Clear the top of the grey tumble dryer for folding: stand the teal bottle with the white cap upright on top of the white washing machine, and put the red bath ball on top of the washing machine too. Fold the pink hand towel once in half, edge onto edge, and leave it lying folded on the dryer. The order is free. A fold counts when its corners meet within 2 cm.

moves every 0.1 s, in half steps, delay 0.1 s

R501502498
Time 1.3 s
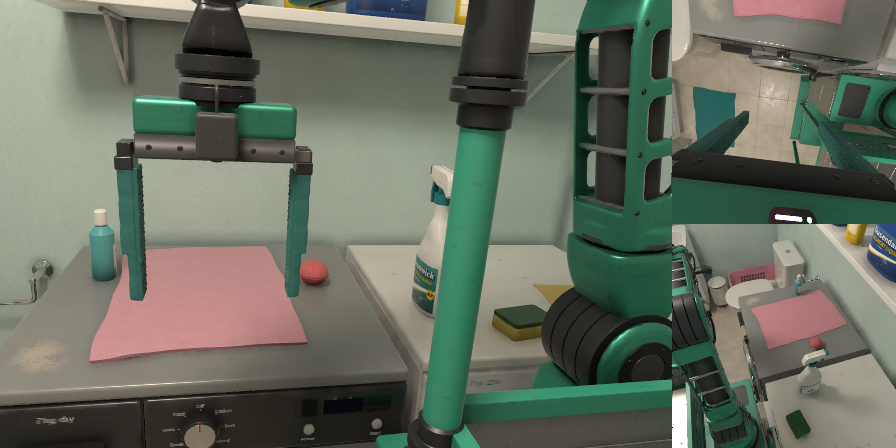C516 R475551357500600500598500520128e571461380

R498502503
R496500511502498501500
R491500523502496501500
R487502534503492502496
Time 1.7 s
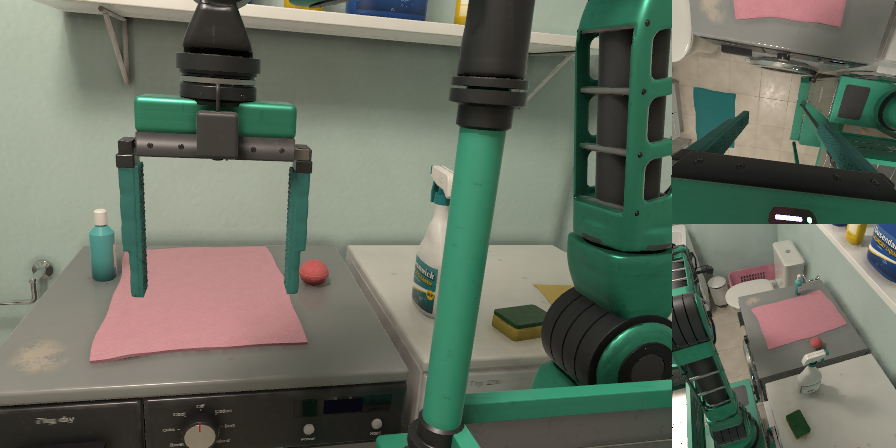C516 R474551358499600500598501521128e572461381

R479502550504490500500
R473502561506488501494
R465502577506486501504
R464502583507484504497
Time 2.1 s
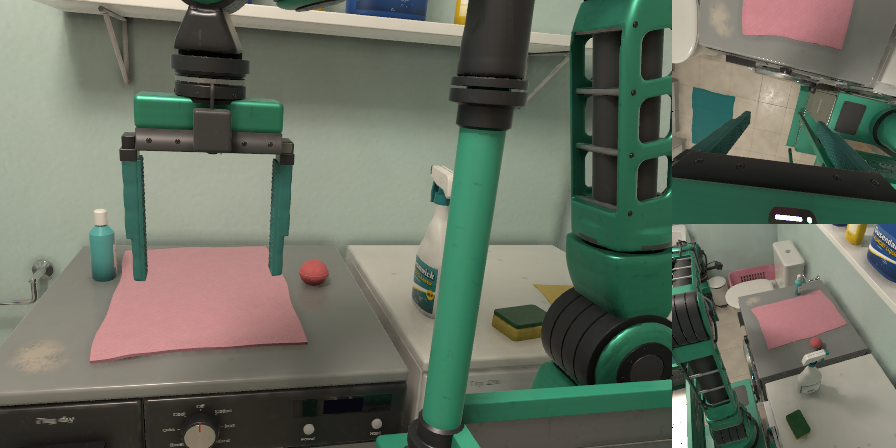C516 R469551370499600503596501528122e570462381

R461502589507484504500
R461504589508484502500
R460504583508484502500
R460506583509484505495
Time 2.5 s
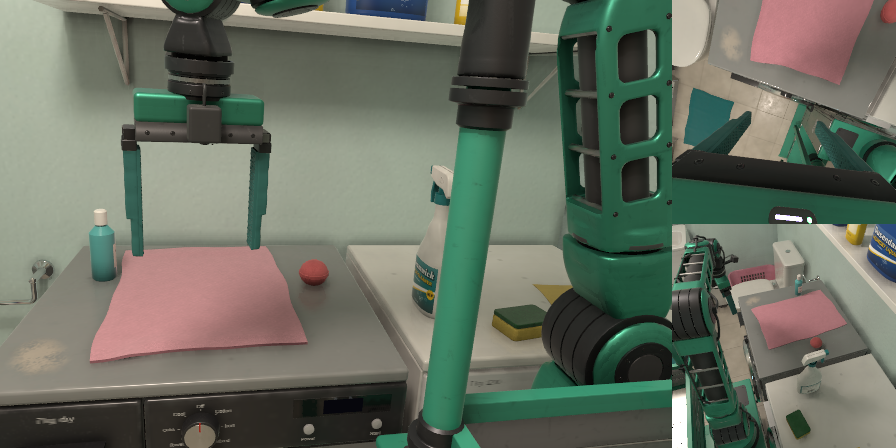C516 R461551389496600506592501540119e565462382

R459504580509484505500
R455504583508484502500
R453504582508484502500
R452504581507484504495
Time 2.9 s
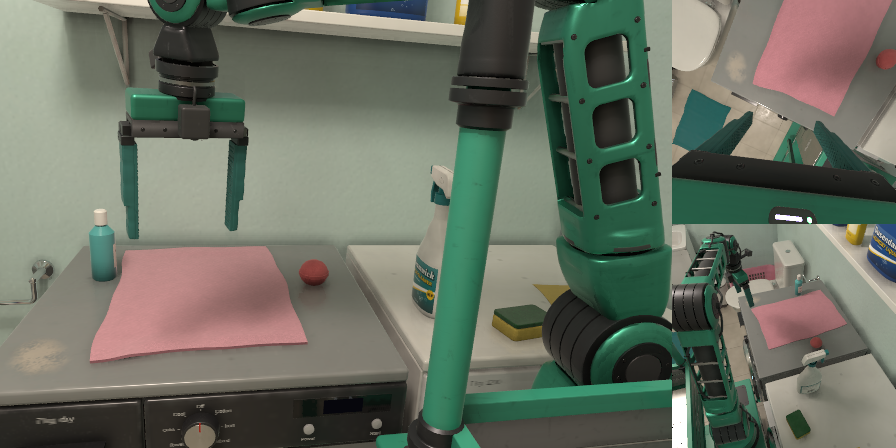C516 R452552406493599510586501551114e558464384

R452506581507484504500
R448506583507484504500
R449506581508484507500e445524525
R449508581508482507495
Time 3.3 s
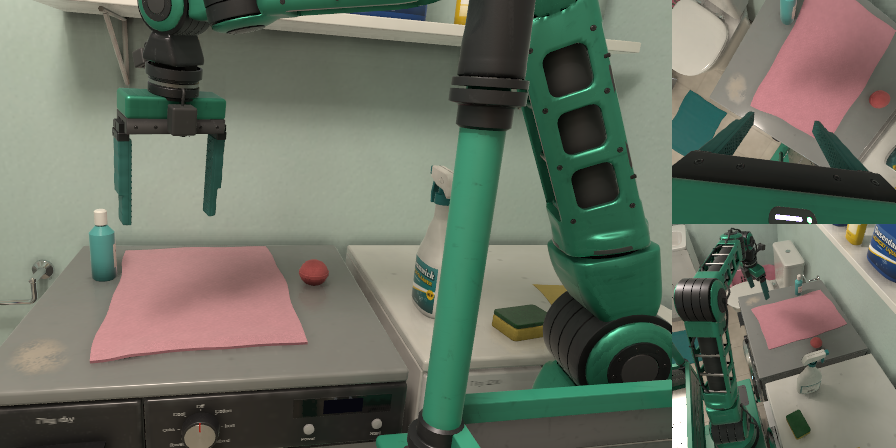C516 R441553424489598514580500561109e548468386

R450512575506482506500
R448514576506484506500
R448516571506484506500
R446516570505484508495
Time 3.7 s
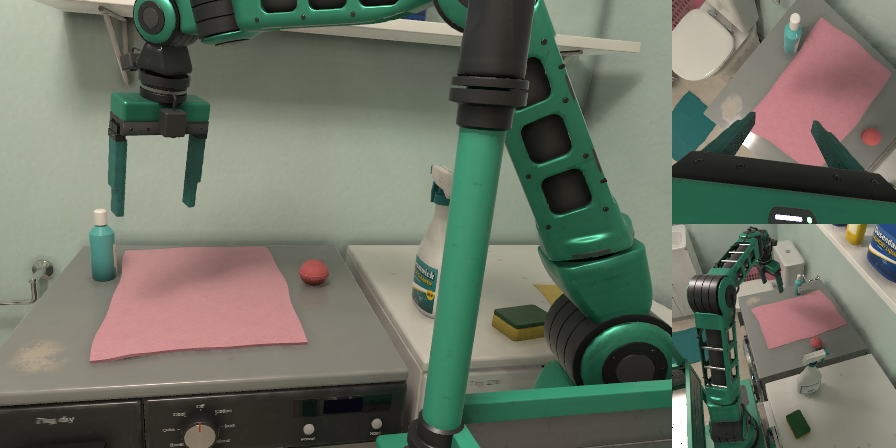C516 R430555441484597516571501570104e539472391

R443520573505484508500
R441518567506484506500
R437522567506482506500
R440520565505484508496
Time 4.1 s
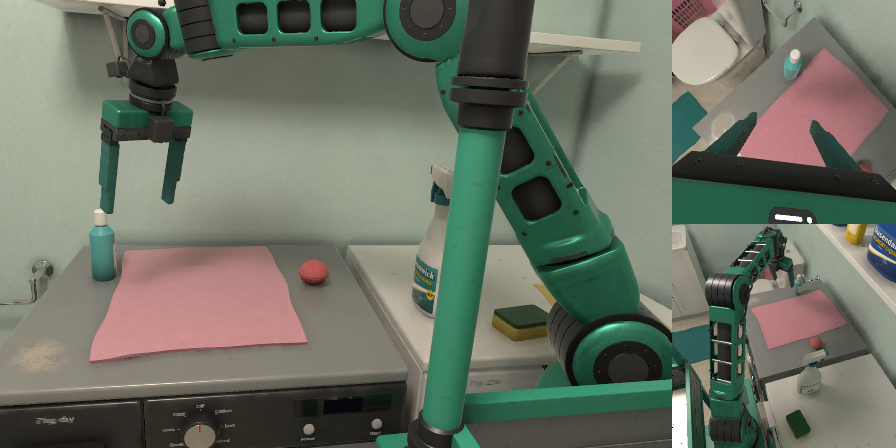C516 R417559456478596517562500578099e528479399

R441522563505484508500
R446520556504484505500
R451520550504486505500
R461516542504490505500
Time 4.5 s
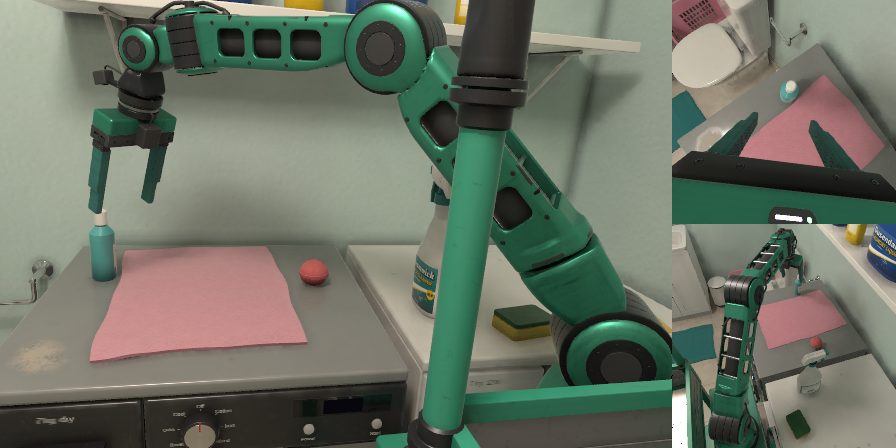C516 R405563469473595516552500585095e518489409

R469510528502492504500
R479508520502496504503
R489504510501498503500
hold
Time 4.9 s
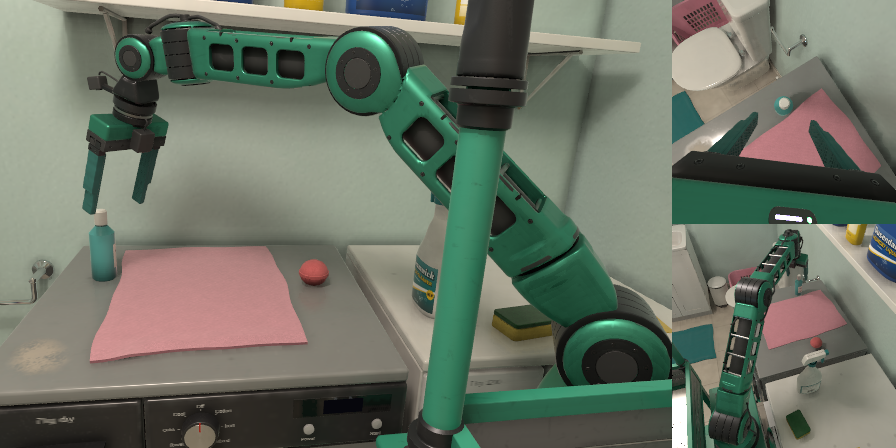C516 R399565475470594516548500588095e513496416

hold
R500500496502500501495
hold
hold
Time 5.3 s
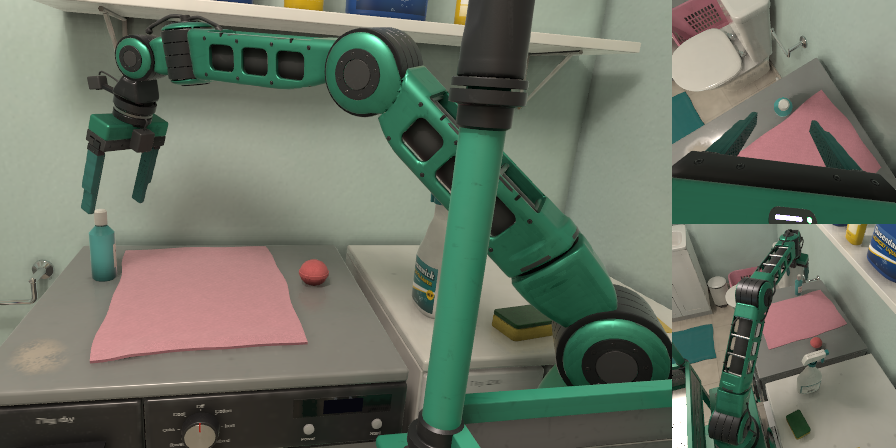C516 R399565476470594517548500588098e513496416

R502502497500500500505
hold
hold
hold
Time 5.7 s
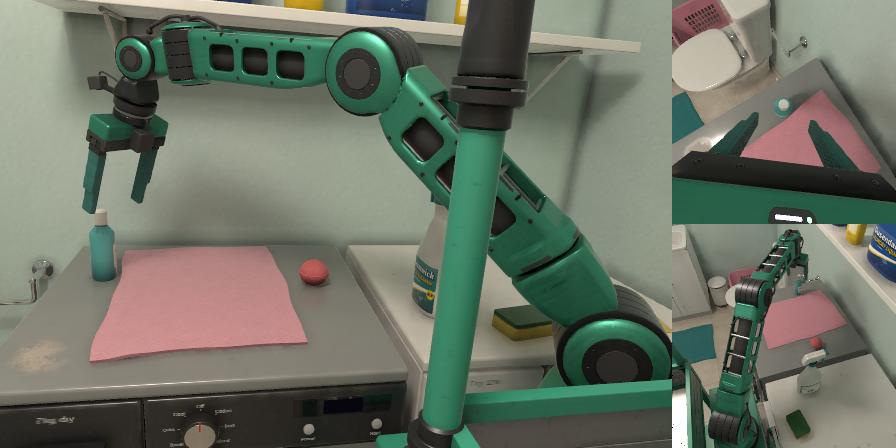C516 R399565476470594516548500588093e513496416

hold
hold
R501502494
hold
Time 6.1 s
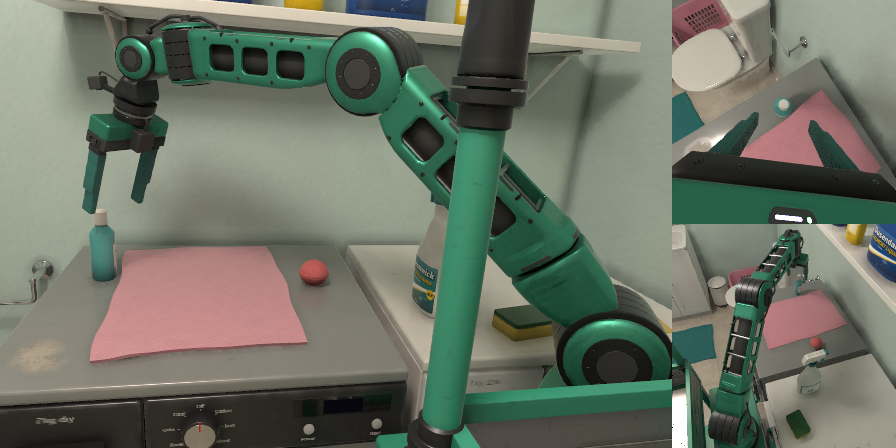C516 R399565476470594516548500588093e513496416

hold
hold
hold
R499506497
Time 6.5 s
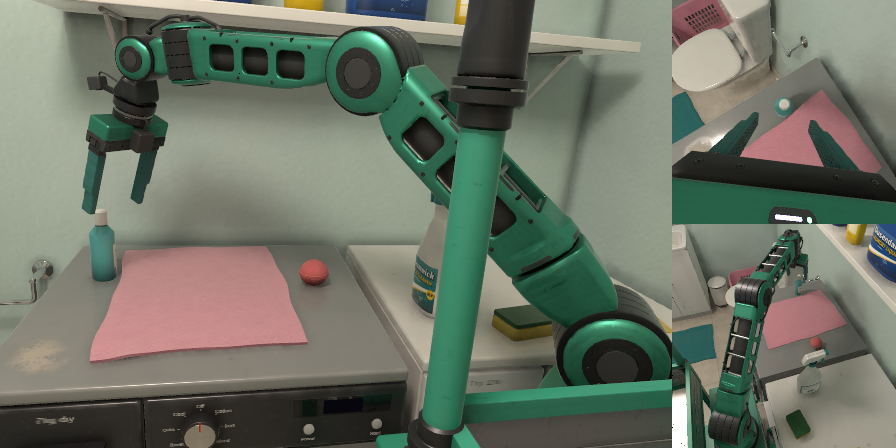C516 R399565475470594516548500588093e513496416

R494514499500500500503
R490526501
R487538502500500500496
R484548504
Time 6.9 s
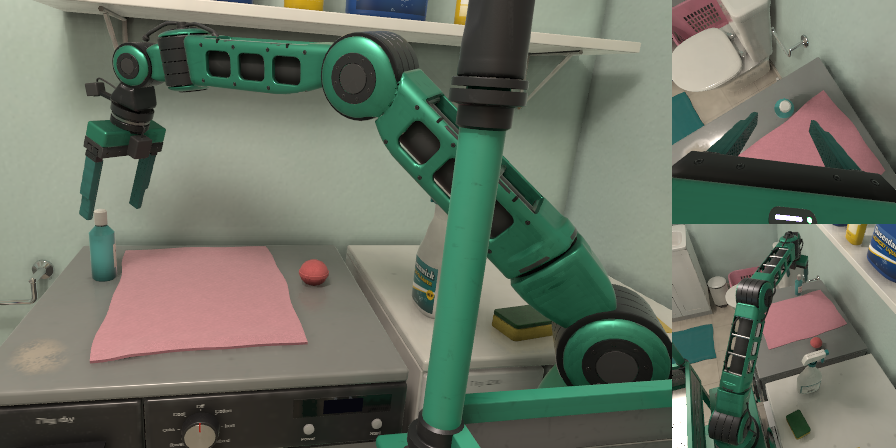C516 R398569476470594516548500588096e511498417

R479558508
R478566510
R478566510502498501496
R477564507
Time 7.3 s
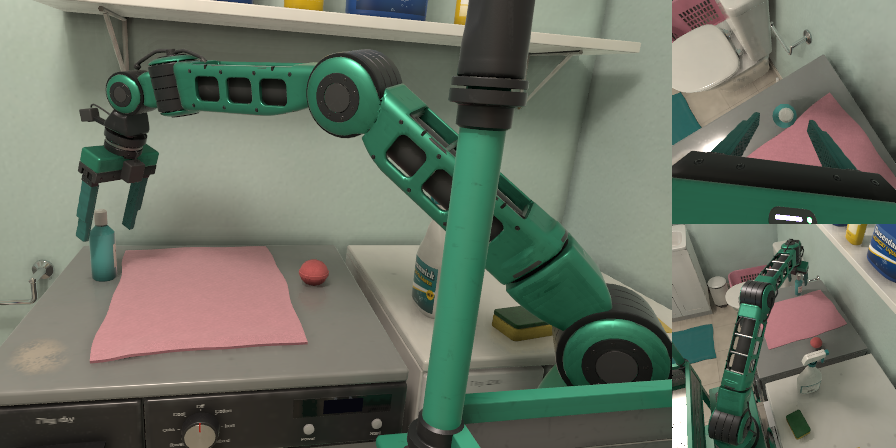C516 R393581478470594516548500588085e507504419

R480560507
R483552506500500500500
R487542506
R490528501
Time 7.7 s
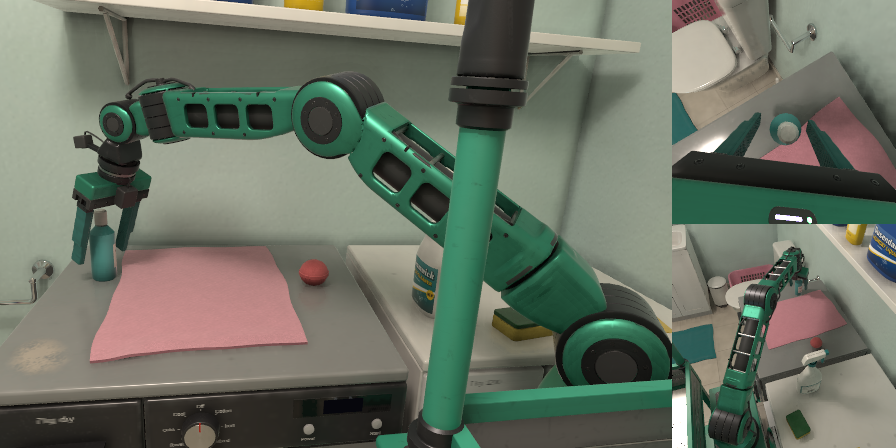C516 R389592480470594516547500588085e502511421

R494518499500500500503
R497508498
hold
hold
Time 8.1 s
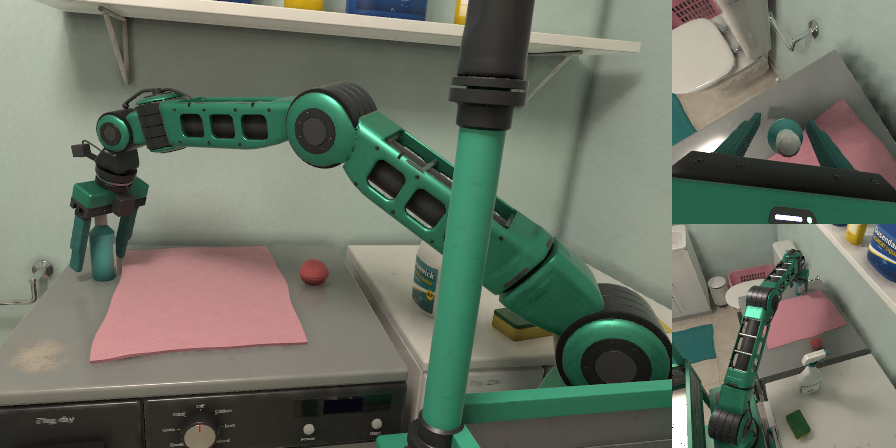C516 R387596481470594516548500588085e500515422

R502502497502500501494
R502502497502500501494
hold
hold
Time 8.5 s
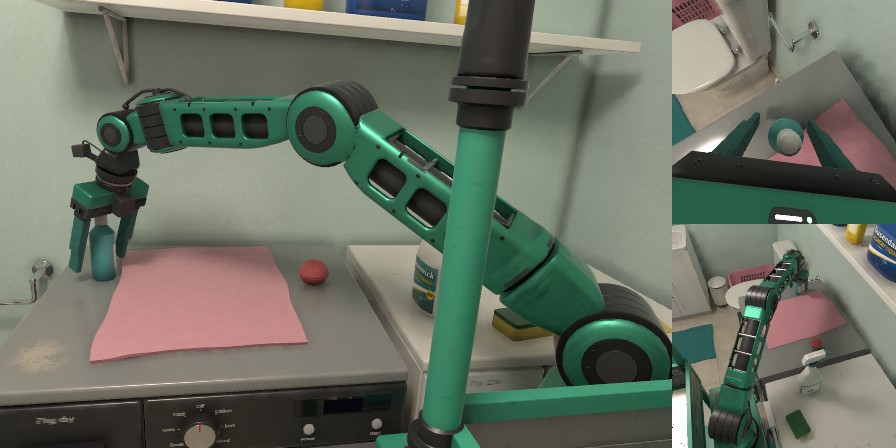C516 R387596481470594517548500588088e500514422

hold
R500500496500500500494
hold
hold
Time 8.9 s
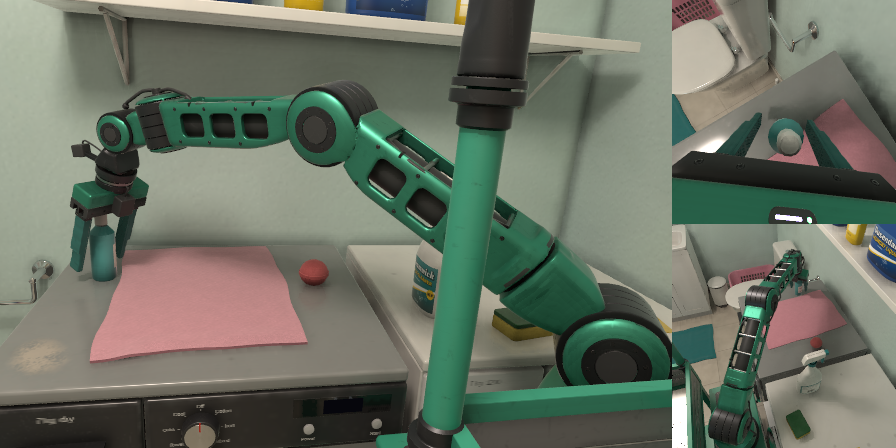C516 R387596481470594516548500588082e500514422

hold
R502502497500500500494
hold
R501500498500500500494
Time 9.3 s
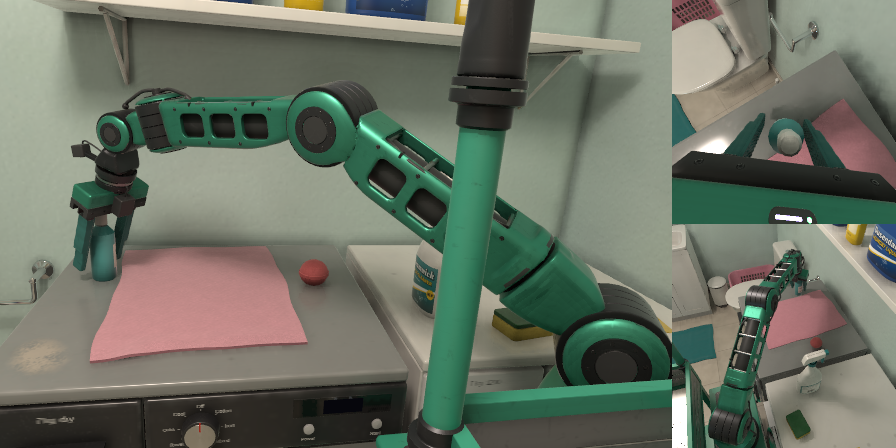C516 R387596481470594516548500588069e500514422

hold
R502502497500500500494
hold
R502500497500500500494
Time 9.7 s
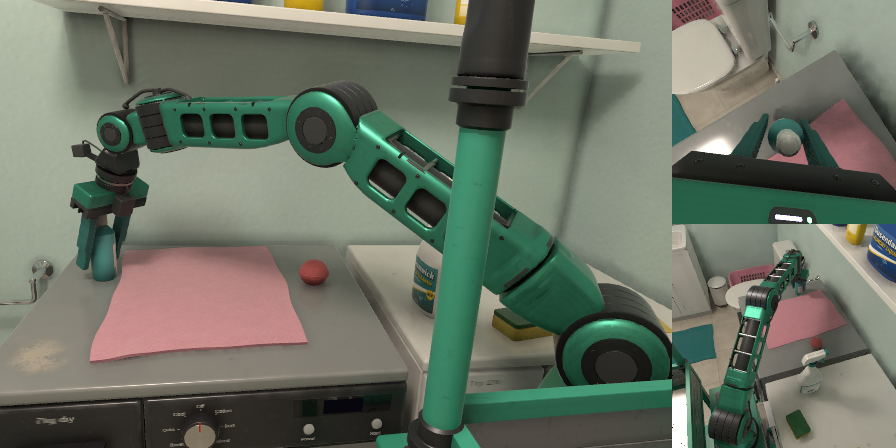C516 R387596481470594516548500588057e500514422

hold
R502500497500500500494
R500502496
R500502496500500500494
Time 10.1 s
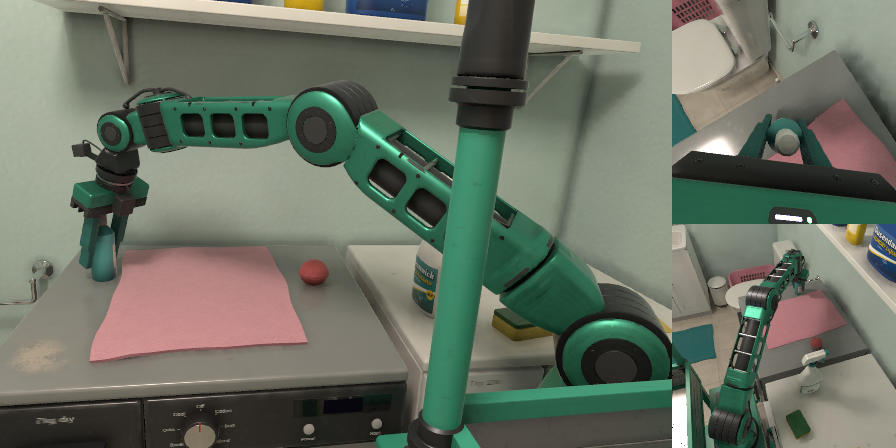C516 R387596481470594516548500588046e500514422

hold
hold
hold
hold
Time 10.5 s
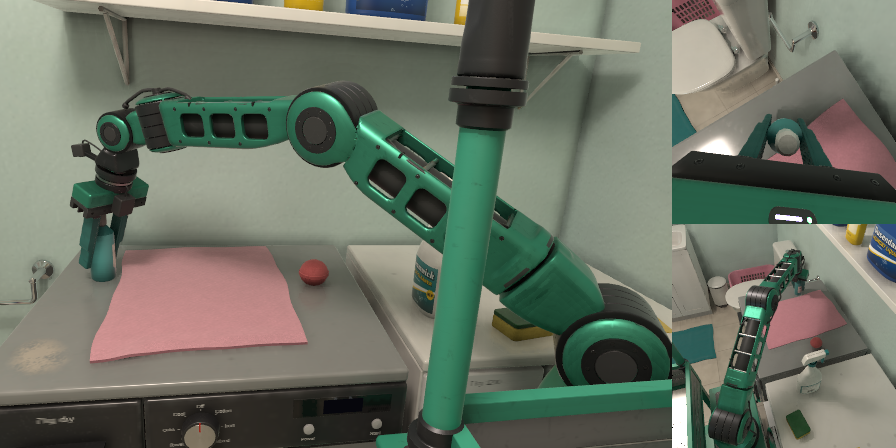C516 R387596481470594516548500588046e500515422

R502494497
R505482496
R507464497
R508454498
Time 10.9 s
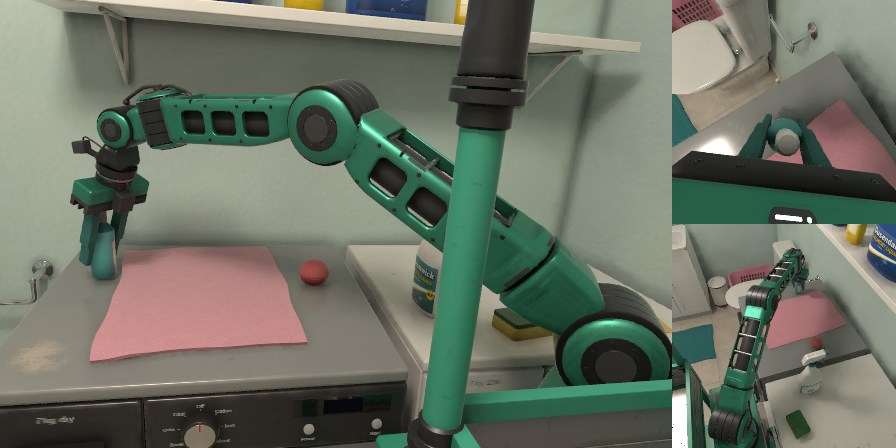C516 R388593481470594516548500588046e501514422

R523446504
R541442513
R566450523502502501500
R582472530500504500500
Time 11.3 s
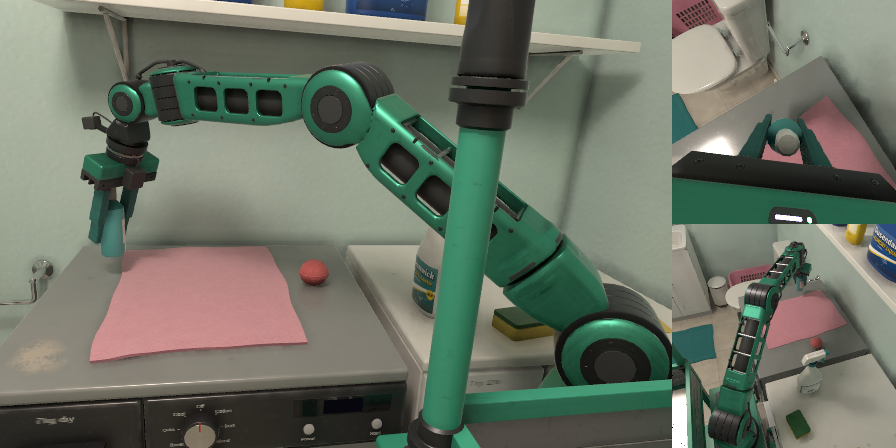C516 R393582483469594516548500588046e505508422

R592480534
R597486537501502498500
R596492534501502498500e541468513
R596496534499504497500
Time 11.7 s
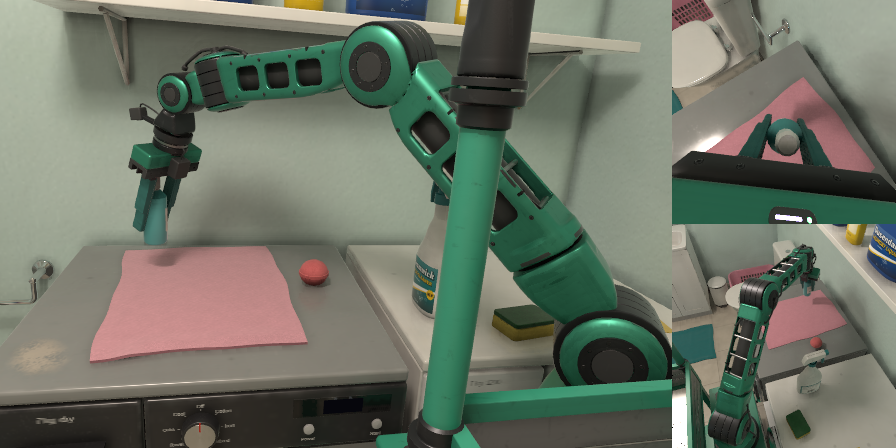C516 R413578491469594517550500587046e517494421

R599498533
R598500535500504500500
R600500536500504500500
R597500537
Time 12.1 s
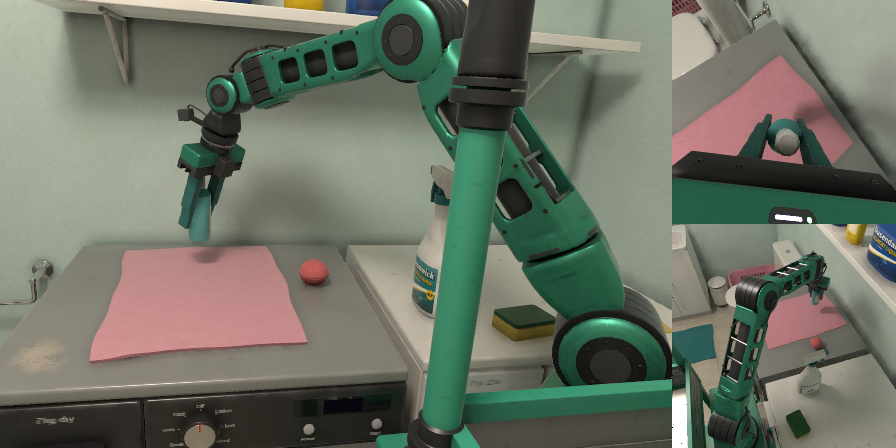C516 R433578499470594518552500585046e528485419

R596498534501504498500
R598498531
R597498528500504500500
R601500534498504499500
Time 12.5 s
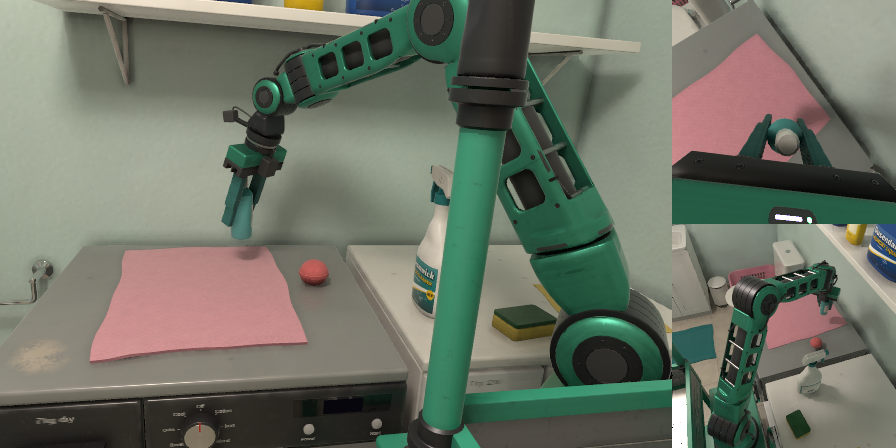C516 R453578507471594519554500584046e538478419

R597500532
R596500534501504498500e517502526
R597498532e516502524
R597500528500504500500
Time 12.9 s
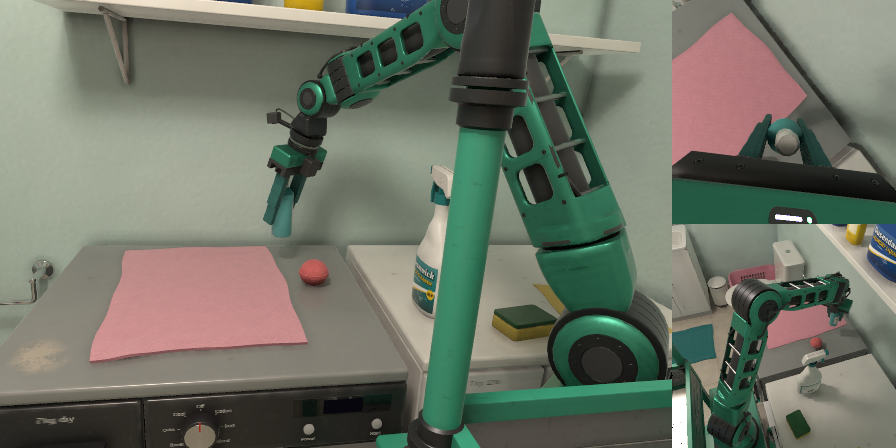C516 R474578515471594520556500583046e547474420

R605500528
R600502527498504499500
R598500526
R598500524501504498500
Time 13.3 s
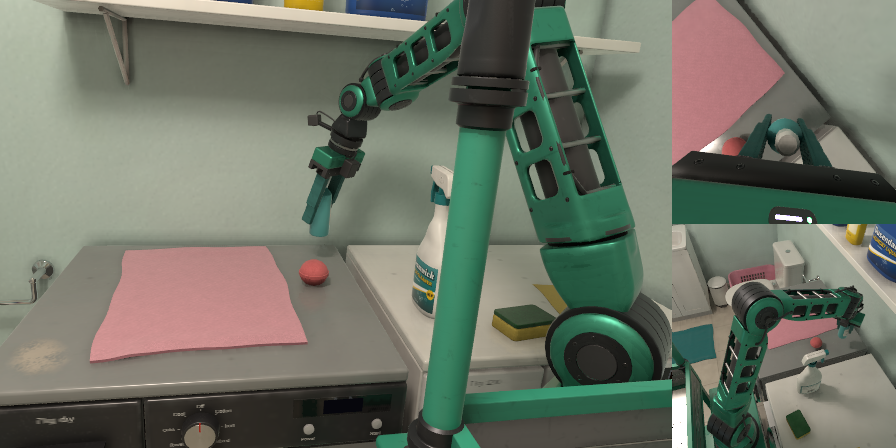C516 R495578522472594520558501581046e555471420

R600498520
R603498519501502498500
R604500518500502500500
R602502517500502500500
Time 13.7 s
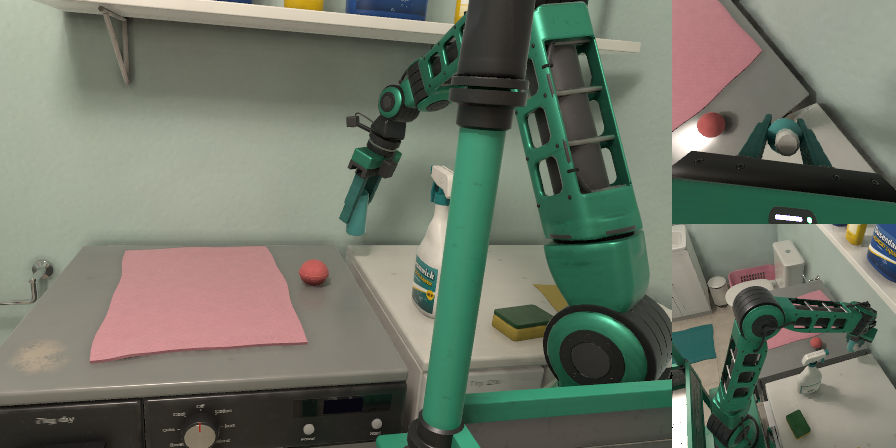C516 R516578527472594521559500581046e562469421

R604502518500502500500e506514541
R598502519
R596504518498502499500
R598506519
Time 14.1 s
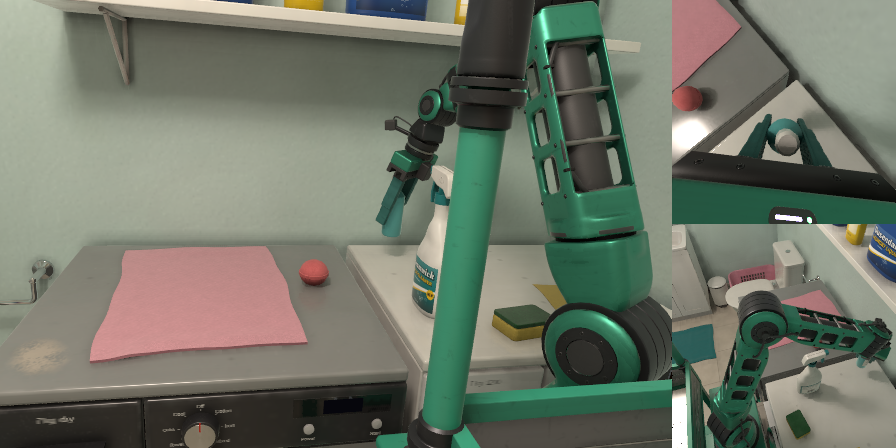C516 R537579531472594521560500580046e568468423

R599512517501502498500
R598518515501504498500
R588526513
R574534512
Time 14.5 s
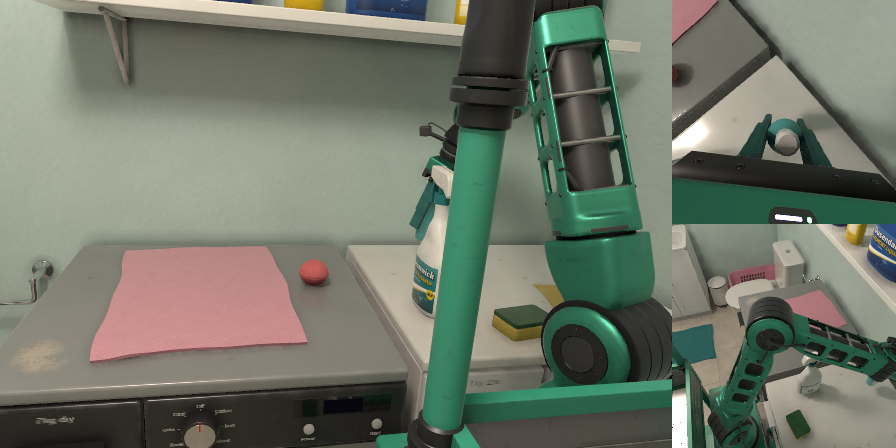C516 R557582535473594521562500579046e572469428

R556540508
R537542504
R521534501
R512524500
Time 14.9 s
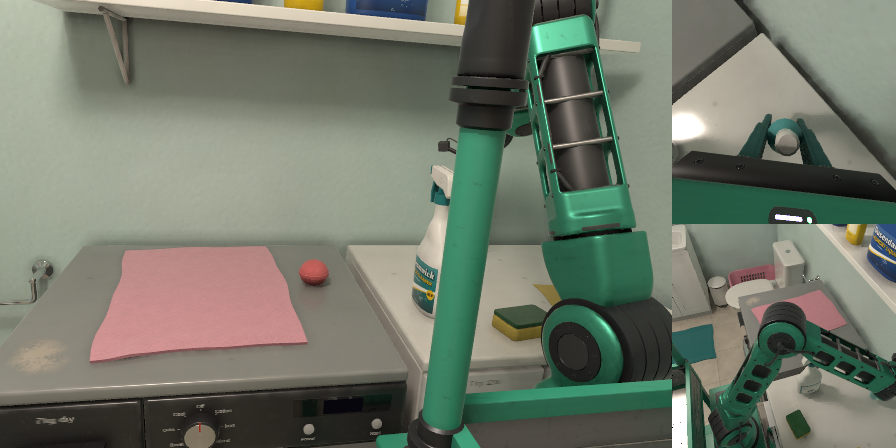C516 R568590538473594521562500579046e574472435

R505510499
hold
hold
R499500497502500501500
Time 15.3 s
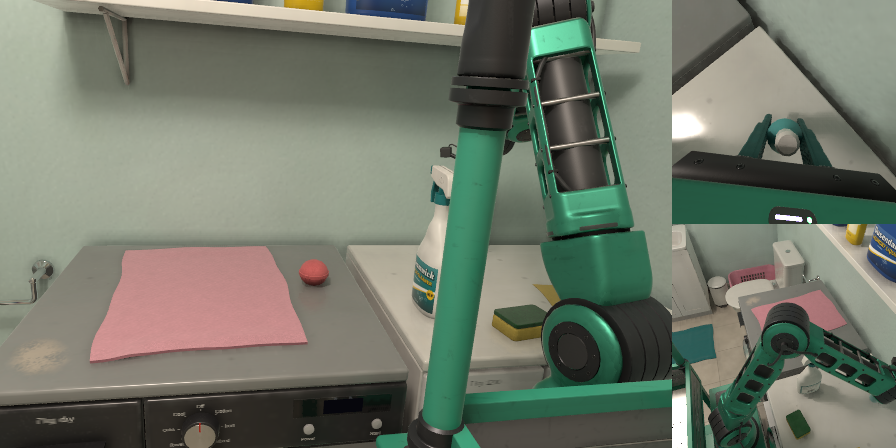C516 R569593538473594521562500578046e574473437

hold
hold
hold
hold
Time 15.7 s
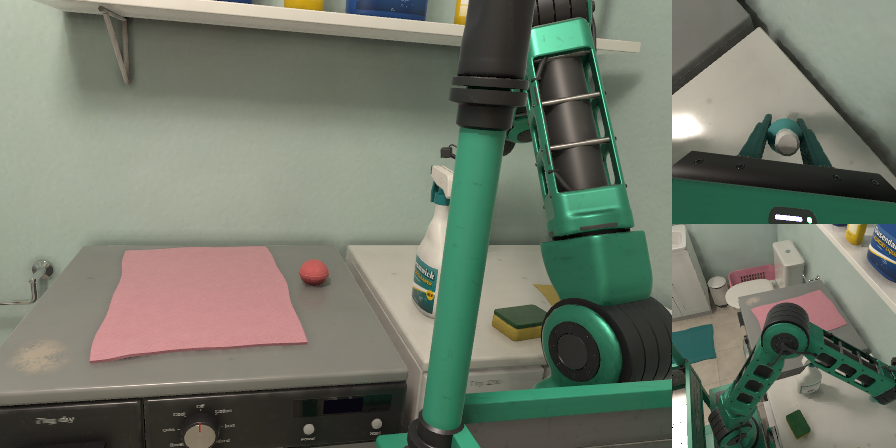C516 R569593538473594522562500578046e574473437

hold
R499496497
hold
hold
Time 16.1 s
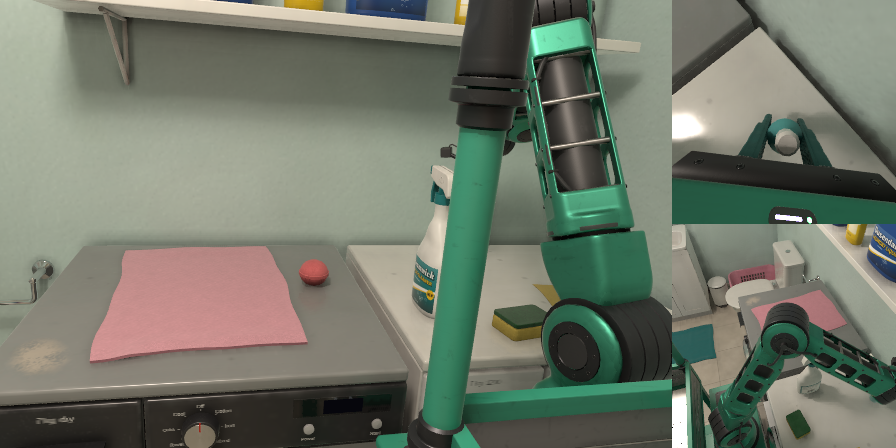C516 R569593538473594522562500578046e574473436

R501500498
hold
R501500498
R499504497
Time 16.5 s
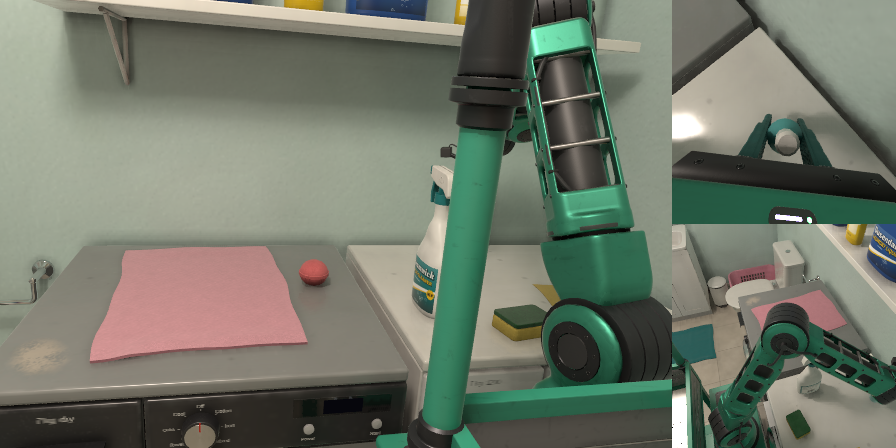C516 R569593538473594522562500579046e574473436

R499508497
R501508498
R501506498
R501506498
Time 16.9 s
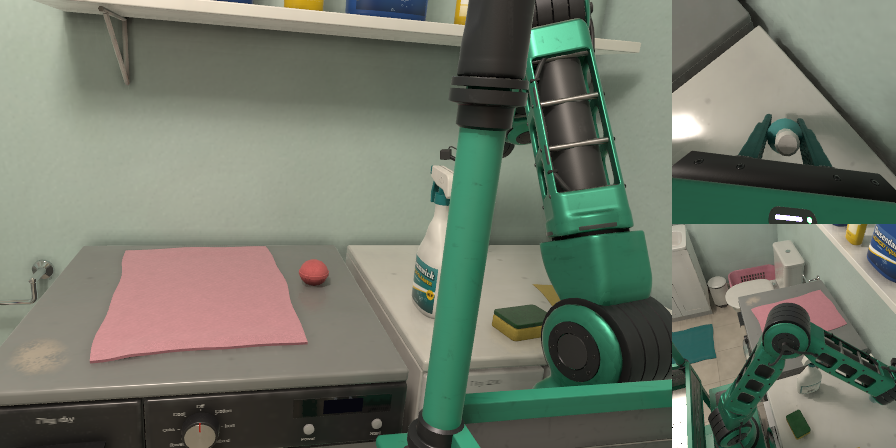C516 R569594538473594522562500579046e574473437

hold
R500504496
hold
R501504498
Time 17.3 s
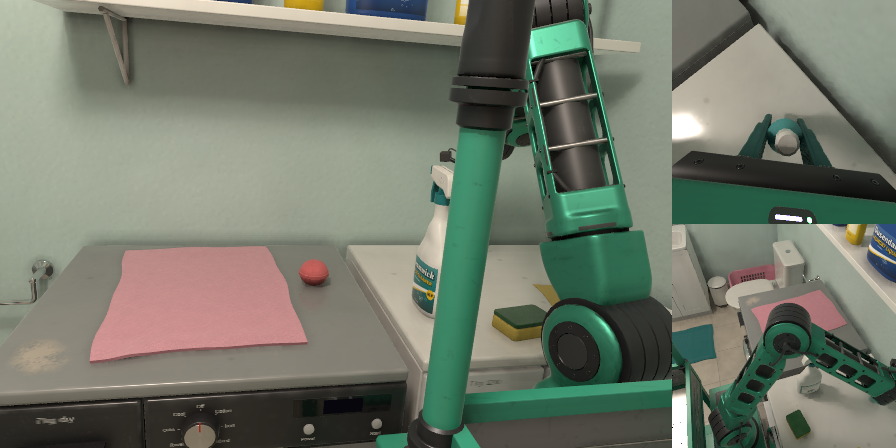C516 R569595538473594522562500579046e573474438

R501504498
R499504497
R499500497
hold
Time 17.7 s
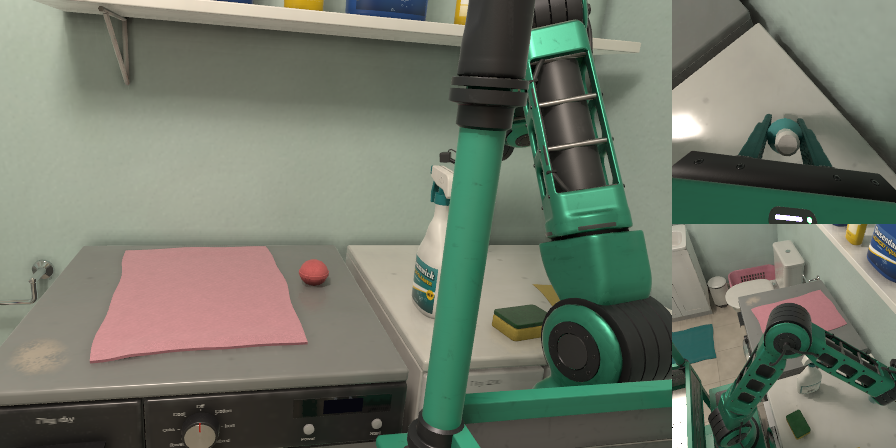C516 R569596538473594522562500579046e573474438

hold
hold
hold
hold
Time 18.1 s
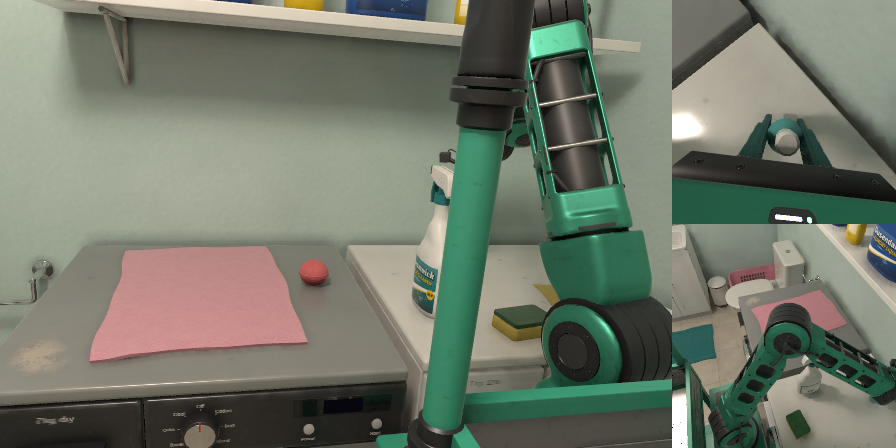C516 R569596538473594522562500579046e573474438

R501502498500500500540
R502500497500502500540
R502494497500502500540
R500484496500500500540
